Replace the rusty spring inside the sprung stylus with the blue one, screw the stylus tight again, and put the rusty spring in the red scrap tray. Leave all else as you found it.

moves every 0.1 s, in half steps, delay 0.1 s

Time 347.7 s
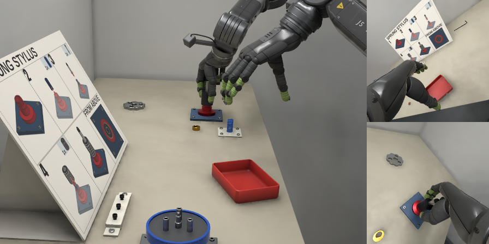C519 R518591572500600500472500596041t515519625i524574625m507575625r490540566l479539560e563522614 L537563475500600500599500512096t515512623i521394624m504394625r487393622l472396602e610551427

Rt500505500i500495500m500495500
Rt500505500i500495500m500495500
Rt500505500i500495500m500495500
Rt500500499i500495500m499500500
Rt500510498i499496499m500496499r500500499l500500499
Rt502527491i498488496m499488495r500500497l500500498
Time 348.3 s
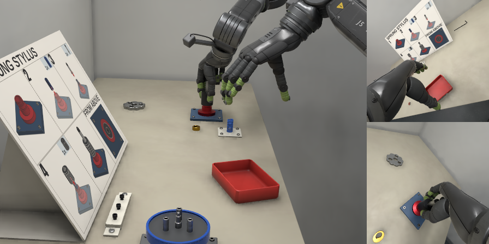C519 R518591572500600500472500596029t515524625i524567626m506569626r490540566l479539560e563522614 L537563475500600500599500512096t515512623i521394624m504394625r487393622l472396602e610551427

Rt504540483i497482493m499482492l500500497
Rt503532488i498485495m499486494r500500497l501500497
Rt503532488i498484495m500485494r500500497
Rr500500497l501501497
Rt503533487i498483494r500500497
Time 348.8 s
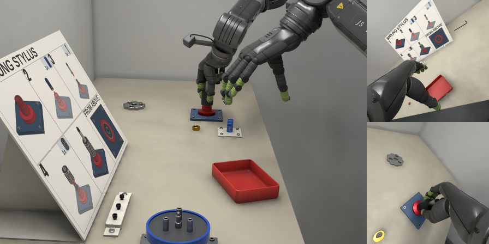C519 R518592572500600500472500596025t515527624i524566625m505567625r490540562l479539556e563522613 L537563475500600500599500512096t515512623i521394624m504394625r487393622l472396602e610551427

Rt503534486m500484494r500500497l500500498
Rt503535486i497482494r500501497l500500498
Rt504539483i497480493m500482492l500500498
Rt505542480i497478492m500480491
Rt505543479r499501498l500501499
R502496502m499480491l500501499
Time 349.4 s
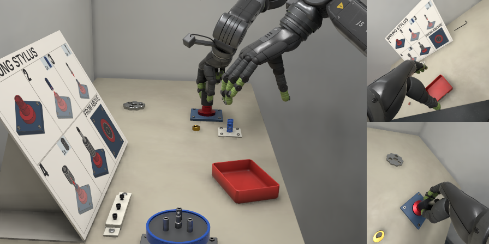C519 R518591572500600500472500596024t516527624i525566625m507567625r491541558l479540552e563522613 L537563475500600500599500512096t515512623i521394624m504394625r487393622l472396602e610551427

Rr499501499
hold
R500496504r500502499l500501499
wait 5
R500496502500484500500
R500496502500468500500
R500496502500456500500
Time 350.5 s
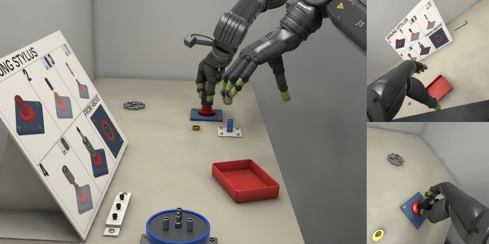C519 R518591572500600500470501595024t516527624i526566625m506567625r490543556l478542551e563521614 L537563474500600500599500512096t515512623i521394624m504394625r487393622l472396602e610551427

R500496502500454502500
R498496502500454502500e507484528
R498496500500456502500t498543479i495477491m499483492
R498496500500456500500
R498496500500454500500t495543479
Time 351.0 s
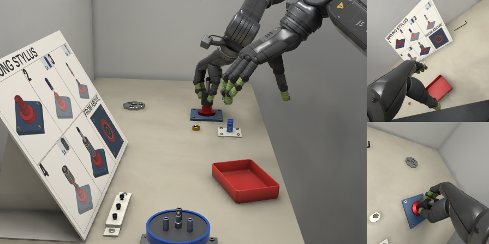C519 R518591572500600500437500578023t523527624i524566625m505564624r490543556l478542551e565519621 L537563475500600500599500512096t515512623i521394624m504394625r487393622l472396602e610551427

R500496500500454500500
R502496502498454502500t492541480m502483492e513484532
R500496502498454502500
R500496502498454500500t491541480
R500496502500454500500
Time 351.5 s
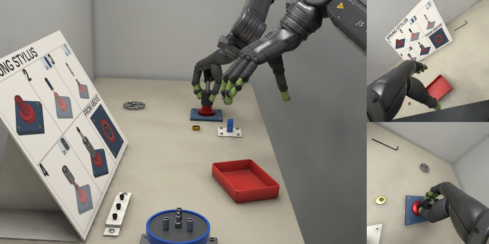C519 R518591572500600500414500551023t523528624i523566625m505565625r490543556l478542551e567516628 L537563475500600500599500512096t515512623i521394624m504394625r487393622l472396602e610551427

R502496502500456500500t492541479i497478491
R502496506500456502500
R502496508500456502500
R502496510500456500500t502542480i497481492e521484535
R502496510500456500500e519482531
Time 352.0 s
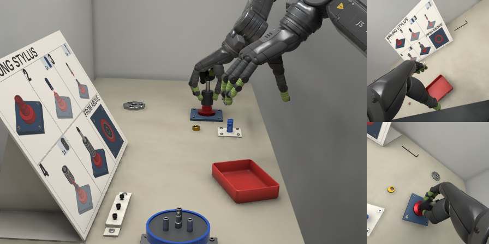C519 R518591571500600499402500518024t510527624i524564625m507568625r490543556l478542551e571514635 L537563474500600500599500512096t515512623i521394624m504394625r487393622l472396602e610551427

R500496512500458500500t506542481i497481493
R500496510500458502500
R500494510500458500500t507542480m498478490
R498496510500456500500
R498496510500456500500
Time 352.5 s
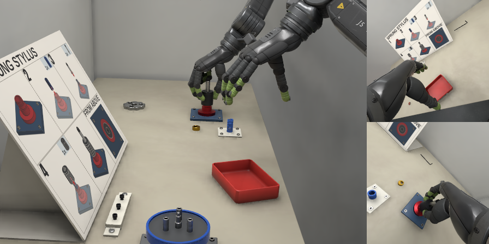C519 R518591571500600499401500483024t510527624i524564625m506568625r490543556l478542551e575512641 L537563474500600500599500512096t515512623i521394624m504394625r487393622l472396602e610551427

R500496510500458502500
R498496510500458500500t507542480e508476510
R498496510500458500500e504470506
R498496510500456500500
R498496508500456502500
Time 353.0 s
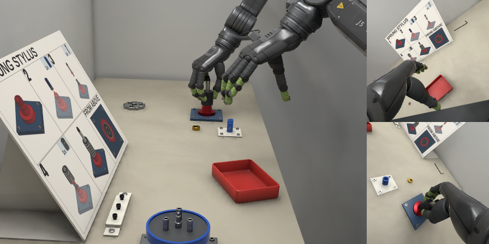C519 R519591571501600499413500451024t515527624i524564625m505567625r490543556l478542551e577508644 L537563475500600500599500512096t515512623i521394624m504394625r487393622l472396602e610551427

R498496508502456502500e498476498
R498496506502460502500e498488498
R496494506500472502500
hold
hold
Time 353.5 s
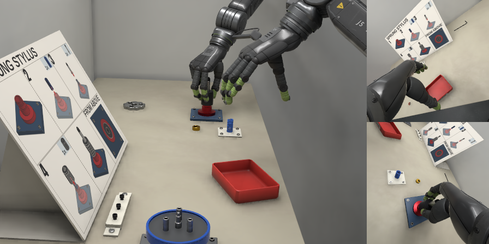C519 R519591571500600500431500428024t516527624i524564625m505567625r490543556l478542551e577504643 L537563475500600500599500512096t515512623i521394624m504394625r487393622l472396602e610551427

Rt501542480i496479492
hold
R496496506500492500500
R496496506502478500500e506516506
R496496506502466502500 Le500498500
R496496506500460502500
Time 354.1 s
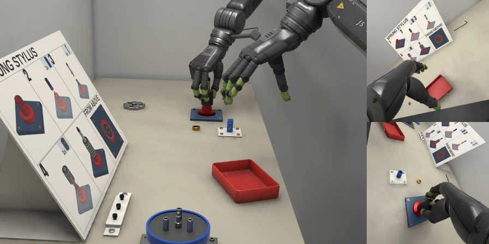C519 R519591571501600500436500423024t516527624i523565625m505567625r490543556l478542551e577505644 L537563475500600500599500512096t515512623i521394624m504394625r487393622l472396602e610550427

R496496506498458502500
R496494506500458500500
R496496504500458502500
R496496504500458502500
R496496504500458502500
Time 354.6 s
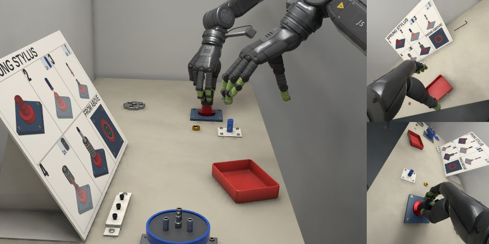C519 R519591572501600500464501407024t516527624i523565625m505567625r490543556l478542551e577513644 L537563475500600500599500512096t515512623i521394624m504394625r487393622l472396602e610551427

R494494504500456502500e487516480
R494494502498456502500t500541480i497478491
R494494502498456502500
R494494502500458502500
R494494502500458502500
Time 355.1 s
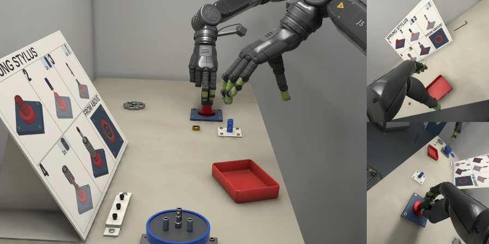C519 R519591572500600500498500400024t516527624i523565625m505567625r490543556l478542551e575518640 L537563475500600500599500512096t515512623i521394624m504394625r487393622l472396602e610550427

R494494500500458502500
R494494500500458502500e477502463
R494494500500458502500
R494494500500458502500
R494494500500458502500
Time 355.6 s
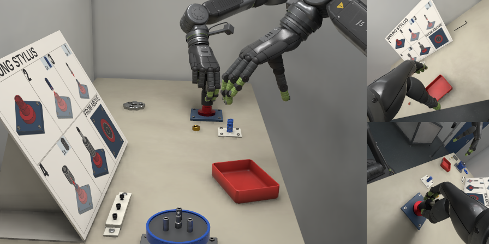C519 R519591572500600500532500405024t516527624i523565625m505567625r490543556l478542551e570520632 L537563475500600500599500512096t515512623i521394624m504394625r487393622l472396602e610551427

R494494498500458502500
R496494498500456500500
R496494498500458500500t499541480
R496494496500458502500
R496494496500458502500e482494449
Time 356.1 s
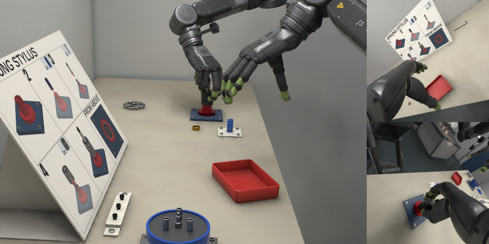C519 R519591573501600500559500419024t515527624i523565625m505567625r490543556l478542551e566522622 L537563475500600500599500512096t515512623i521394624m504394625r487393622l472396602e610551427

R496494496500456502500
R496496494500456502500
R496496494498458502500
R496496494498458502500e486494447
R496496494500466502500
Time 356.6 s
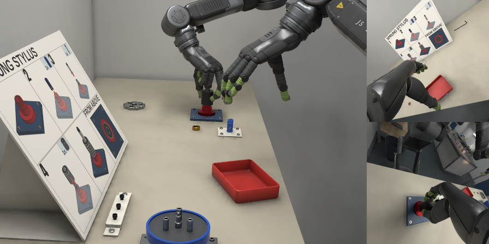C519 R519591573500600500584500446024t513528624i523565625m505568625r490543556l478542551e562522611 L537563475500600500599500512096t515512623i521394624m504394625r487393622l472396602e610551427

R498494494500478502500
Rt503540481m500477490
hold
R498496492
hold
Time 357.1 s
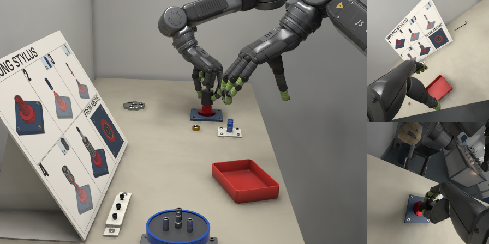C519 R519591573500600500592500461023t512528624i523565625m505568625r490543556l478542551e561521606 L537563475500600500599500512096t515512623i521394624m504394625r487393622l472396602e610551427

hold
Rt503531488i498484494m500482493
Rt501511497i499494498m501494498
Rt500499500i500501500m500501500
Rt499499500i499501500m500501500
Rt499498500i499501500m500501500
Rt499498500i499501500m500501500
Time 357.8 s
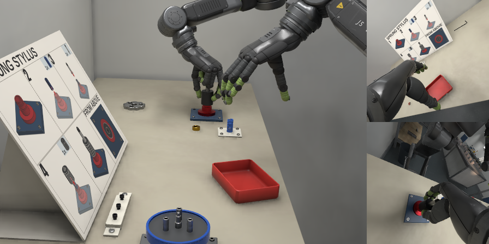C519 R519591573500600500592500461028t513526624i524568626m505571625r490543556l478542551e561521606 L537563475500600500599500512096t515512623i521394624m504394625r487393622l472396602e610551427

Rt500494500i499504500m500505500r500499501l500499501
Rt501489500i499510500m500511500r500499502
Ri500513499m501510500r500498506l501498505
Rt502494500i500508500m501505500r500499504l501499504
Ri501502500m501499500l501498504
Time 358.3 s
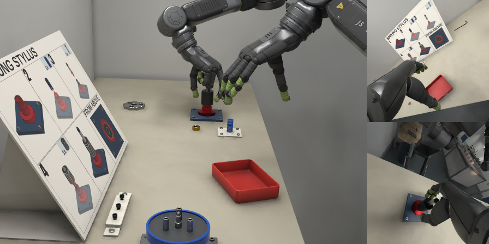C519 R518591572500600499592500461050t514515624i523580625m505581626r490541560l478540554e561521606 L537563475500600500599500512096t515512623i521394624m504394625r487393622l472396602e610551427

Rr500498503l501498503
Rr500498503l501499503
Ri500499500r500499503
Rr500500502
Rl500501501
Rr500501502
hold
R502498502500506500500l500500501
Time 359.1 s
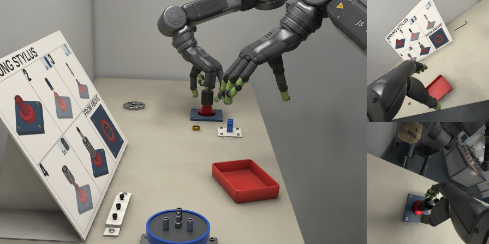C519 R518591572500600499592500460050t515514624i524579626m506579626r490540565l479539559e561521606 L537563475500600500599500512096t515512623i521394624m504394625r487393622l472396602e610551427

R504498502500516500500
R504498502500530500500
R504496502500542500500
R502496502500556500500
R502498500500568500500e522494571
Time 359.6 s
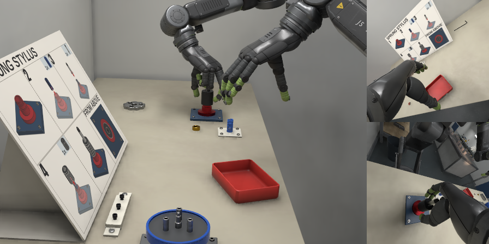C519 R519591572500600500582500442050t515514624i524579626m506579626r490540566l479539560e562521611 L537563475500600500599500512096t515512623i521394624m504394625r487393622l472396602e610551427

R502498500500576500500
R502498502498578500500
R502496502498580500500
R504498500498580500500e539486575
R502496500500580502500
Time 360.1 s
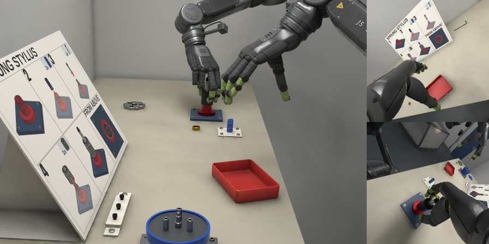C519 R518591572500600500533500406050t515514624i524579626m506579626r490540566l479539560e569520629 L537563475500600500599500512096t515512623i521394624m504394625r487393622l472396602e610551427

R502496500500580502500
R502496500500580500500e530470549
R504498500498582500500
R502498500498576500500
R502498498498566500500e504448508
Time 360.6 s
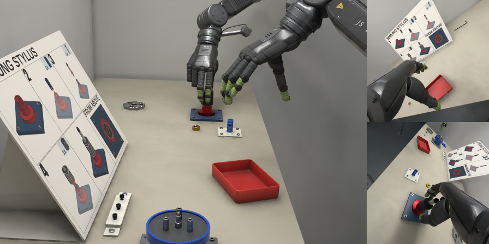C519 R518591572500600500469500405050t515514624i524579626m506579626r490540566l479539560e576513643 L537563475500600500599500512096t515512623i521394624m504394625r487393622l472396602e610551427

R502496498500556500500
R502498498500552500500e490438486
R504496498500548500500e496468494
R504498498500548500500e502500504
R502500500500548500500e510532514 Le500504500
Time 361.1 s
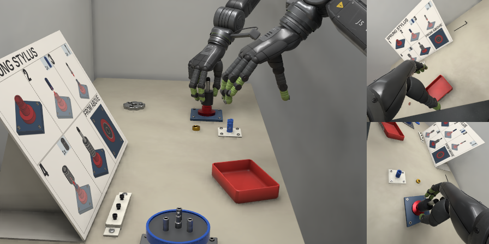C519 R518591572500600500431500427050t515514624i524579626m506579626r490540566l479539560e576501642 L536563475500600500599500512096t515512623i521394624m504394625r487393622l472396602e610550427

R500498500500560500500 L502498500
R500496500500570500500
R498496500500580502500
R498496500500582502500
R500496498500582500500e473522463
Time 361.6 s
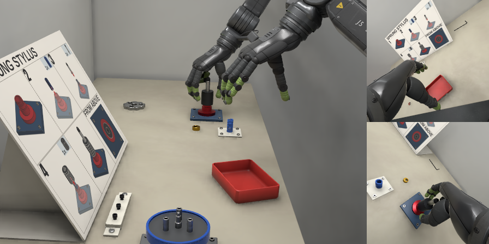C519 R518591572500600500404500472050t515514624i524579626m506579626r490540566l479539560e577510644 L537563475500600500599500512096t515512623i521394624m504394625r487393622l472396602e610551427

R502498498500580500500
R502498498500580500500
R502500500500580500500e466516445
R502498500500582498500
R502498500502582498500
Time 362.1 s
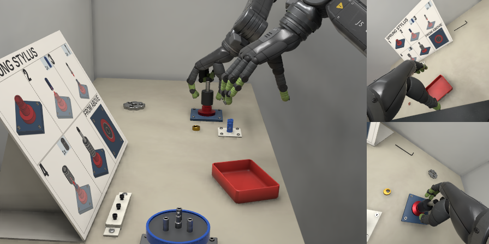C519 R518591572500600499407500536050t515514624i524579626m506579626r490540566l479539560e571515635 L536563475500600500599500512096t515512623i521394624m504394625r487393622l472396602e610551427

R504498498502580498500e470514437
R504500498502580498500e470510431
R502500500500580500500
R502498500500578500500
R502498500500570500500e486518449
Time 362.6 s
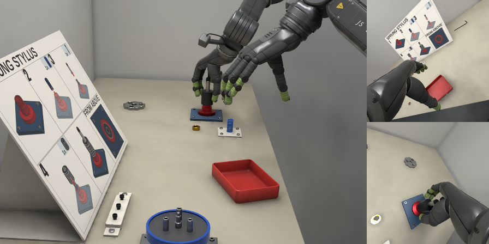C519 R518591572500600499448501586050t515514624i524579626m506579626r490540566l479539560e564518620 L536563475500600500599500512096t515512623i521394624m504394625r487393622l472396602e610551427

R502498500500560498500
R502500502500546498500
R502498502500534500500
R500496500500520500500
hold
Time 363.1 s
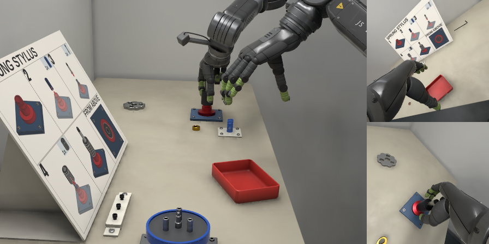C519 R518591573500600499487501599050t515514624i524579626m506579626r490540566l479539560e562522611 L537563474500600500599500512096t515512623i521394624m504394625r487393622l472396602e610551427

R502498500
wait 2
Rt500505500i500495500m500495500
hold
Rt500505500i500494500m500494500
Rt500504500i500494500m500494500
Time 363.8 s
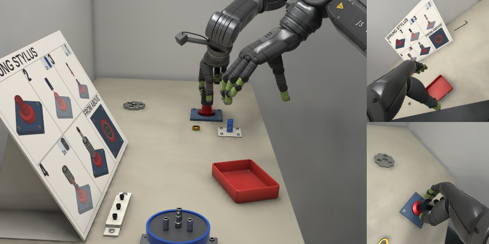C519 R518591572500600499489501599046t515516624i524577626m506577626r490540566l479539560e562522611 L537563475500600500599500512096t515512623i521394624m504394625r487393622l472396602e610551427

Rt500504500i500494500m500494500
Rt500504500i500494500m500494500
Rt500504500i500494500m500494500
Rt500504500i500494500m500499500
Rt500501500i500498500
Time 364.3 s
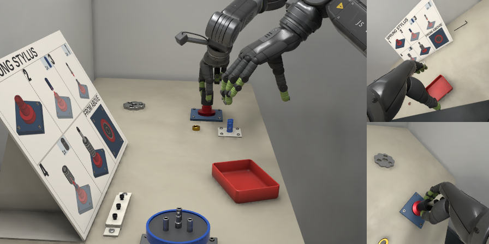C519 R518591573500600499489501599030t515523624i524567626m506568626r490540566l479539560e562522611 L537563475500600500599500512096t515512623i521394624m504394625r487393622l472396602e610551427

Rt500507499i499496499m500495498r500500499l500500499
Rt501514497i499493498m500491497r500500497l500500497
Rl501500497
Rt501515496i499491497m500491497r500500497
Rr500500497l501501497
Rt501514497
Rr500500497
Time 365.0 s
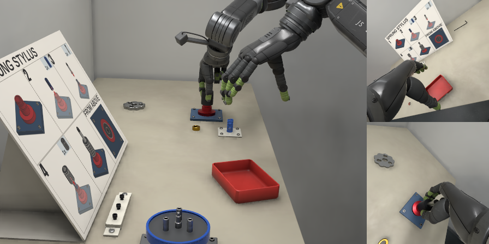C519 R518591573500600499489501599026t515525624i524565625m506567626r490540562l479539556e562522611 L537563475500600500599500512096t515512623i521394624m504394625r487393622l472396602e610551427

Rr500500497l500500498
R502498500500496500500
R502498500500484500500r500501497l500500498
R502498500500470502500t501515496m500491497l500501498
R502498500500460502500
R502498500500456500500r499501499e505482526
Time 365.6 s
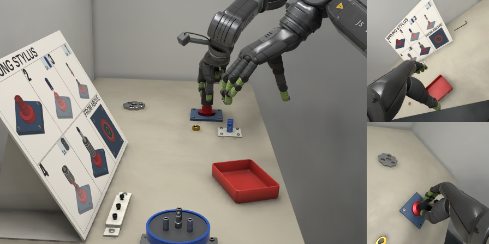C519 R518591573500600499480501598026t516525624i524565625m506567626r490541557l479540552e562522612 L536563475500600500599500512096t515512623i521394624m504394625r487393622l472396602e610551427

R502498500500456500500l500501499
R502498500500458500500t500514497r499501499
R502498500500458500500r500502499
R502498500500458500500
R502498500500456502500
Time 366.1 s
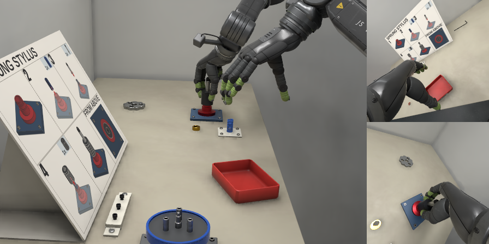C519 R518591573500600499451501587026t516524624i524565625m507566626r490542556l478542551e564519619 L536563475500600500599500512096t515512623i521394624m504394625r487393622l472396602e610551427

R502498500500458502500
R504498500500458500500i499492498e511484530
R504498500500458500500
R504498502500456500500
R502498502500456500500t500517496i498491498m499491497
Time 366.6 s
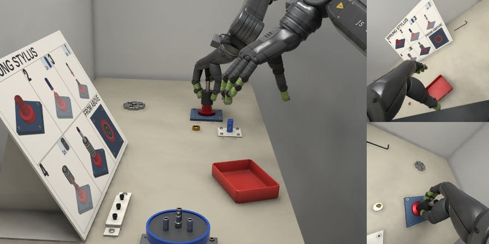C519 R518591572500600500422501562026t516524624i525565625m507566626r490543556l478542551e566516626 L536563475500600500599500512096t515512623i521394624m504394625r487393622l472396602e610551427

R502498502500458500500t500519495i498490497m499490496
R504498502500458500500t500521494i498489497m499489496
R504498502500458502500e517484533
R502498502498458502500t500520494
R502496502500458500500
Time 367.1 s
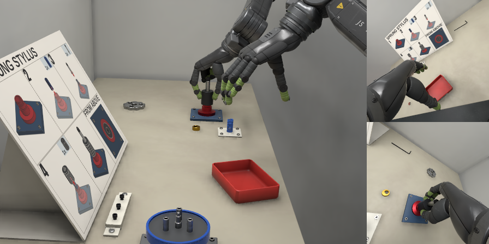C519 R518591572500600500405500531026t516525624i524565626m506566625r490543556l478542551e570514633 L536563475500600500599500512096t515512623i521394624m504394625r487393622l472396602e610551427

R502496502500458500500
R502496502500456500500
R502496502498458500500
R502496502500458500500
R502496502500458500500
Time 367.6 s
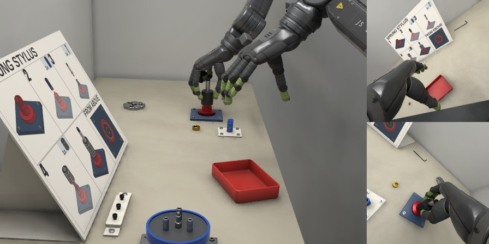C519 R518591572500600500400500497026t516525624i524566626m506566626r490543556l478542551e574512640 L536563475500600500599500512096t515512623i521394624m504394625r487393622l472396602e610551427

R502496502500458502500e513482518
R502496502498458500500
R502498502500458500500
R502498502500458500500
R502498502500458500500
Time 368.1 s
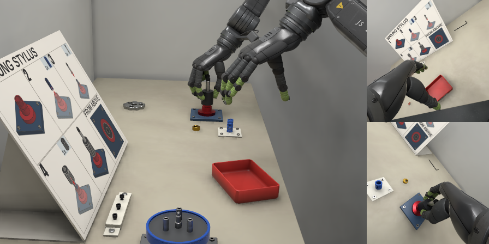C519 R518591572500600500407500463026t516525624i524566626m506567626r490543556l478542551e577508644 L536563475500600500599500512096t515512623i521394624m504394625r487393622l472396602e610551427

R502498502500458500500
R502498502500458500500
R500496504500458500500e498488498
R500496504500458500500e502504502
R500496502500458500500
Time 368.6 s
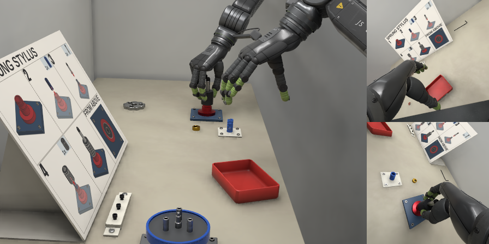C519 R518591572500600500423500436026t516525624i524566626m506567626r490543556l478542551e577504644 L536563475500600500599500512096t515512623i521394624m504394625r487393622l472396602e610551427

R500496502500458500500
R500496502500456500500
R500496502500456500500t499519495
R500496502500456500500
R500496502500458500500
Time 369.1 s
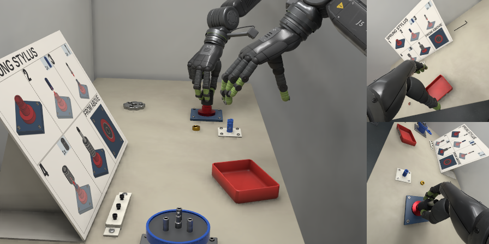C519 R518591572500600500449500414026t516525624i524566626m506566626r490543556l478542551e578509644 L537563475500600500599500512096t515512623i521394624m504394625r487393622l472396602e610550427

R500496504500458500500
R500496502500458500500
R500496502498456498500
R500496502498456498500
R500496502500456500500
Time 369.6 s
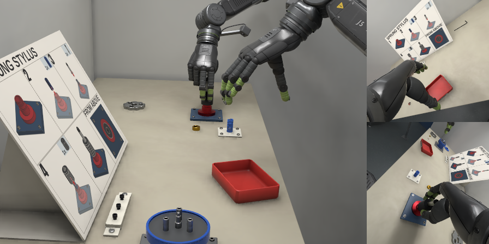C519 R518591572500600500485500401026t516525624i524565626m506566626r490543556l478542551e576516642 L537563475500600500599500512096t515512623i521394624m504394625r487393622l472396602e610550427

R500496502500458500500
R500496502500458500500e477506467
R500496502500458500500
R500496502500456500500
R500496502500458500500
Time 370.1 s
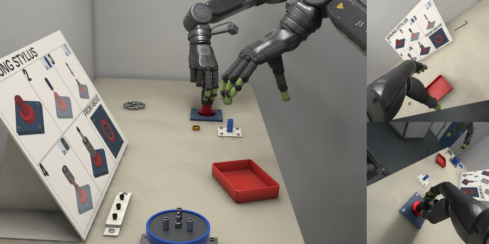C519 R519591572500600499520499402026t516525624i524566626m506567626r490543556l478542551e572519635 L537564475500600500599500512096t515512623i521394624m504394625r487393622l472396602e610551427

R500496502500458500500
R500496502502458500500
R500496502502456500500
R500496502502456500500
R500494502500458500500e476498449
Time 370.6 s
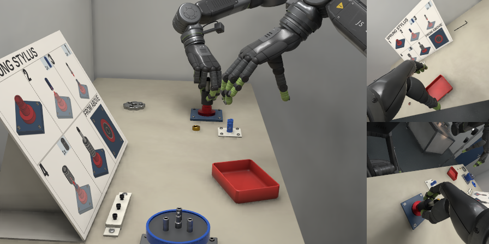C519 R519591572499600500549500413026t515525624i525566626m506567626r490543556l478542551e567521626 L537563475500600500599500512096t515512623i521394624m504394625r487393622l472396602e610551427

R500494502500458500500
R500494502500458500500
R500496502502456500500
R500494502502458500500
R498494502502458500500e482494443
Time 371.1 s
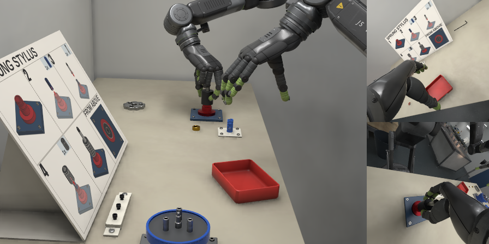C519 R519591572499600499578500438026t515525624i525566626m506567626r490543556l478542551e563521615 L537563475500600500599500512096t515512623i521394624m504394625r487393622l472396602e610551427

R498494502500460500500
R498494502500472500500
hold
hold
hold
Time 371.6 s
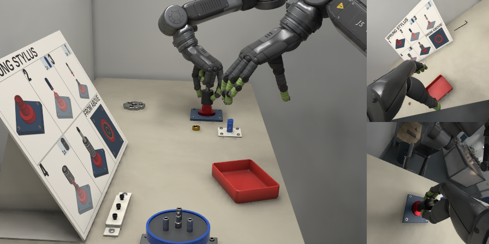C519 R519590572500600499592500460026t515526624i525566626m506567626r490543556l478542551e561521607 L537563474500600500599500512096t515512623i521394624m504394625r487393622l472396602e610551427

Rt500509498i499494498m500494498
Rt501500500i500500501m500499500
Rt500499500i500501500m500501500
Rt500498500i500501500m500501500
Rt499498500i500501499m500501499
Rt500497500i500502499m500502499
